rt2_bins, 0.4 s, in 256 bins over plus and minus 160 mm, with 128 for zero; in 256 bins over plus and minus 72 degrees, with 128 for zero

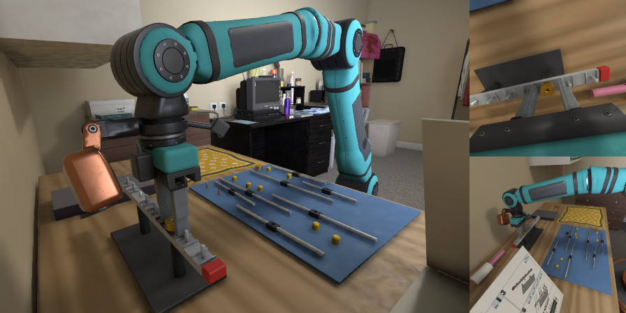R 906 -87 110, -1 1 -100, 24 97 1, 41. Base. Camera 1112 200 303, -75 -60 -27, -62 79 -3

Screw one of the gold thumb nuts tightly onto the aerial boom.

0 128 127 128 128 128 176 159 128 128 128
